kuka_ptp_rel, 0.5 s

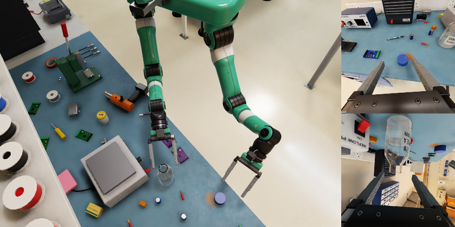R joints -43 39 68 0 -33 0, 504 263 149, 71 65 -28, -67 74 0, 80. L joints 58 31 84 -132 87 -55, 414 525 84, 81 -10 -58, -13 -99 0, 80. Torso joints 257. Base. Camera 722 528 1020, -41 -37 -84, -57 82 -8

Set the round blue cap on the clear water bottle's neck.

R: PTP_REL {A1 0.54, A2 -0.12, A3 1.32, A4 0.10, A5 -1.20, A6 -0.08}
L: PTP_REL {A1 -6.31, A2 -0.32, A3 -11.17, A4 -1.32, A5 -12.20, A6 -4.42}
L: GRIP(71.0)
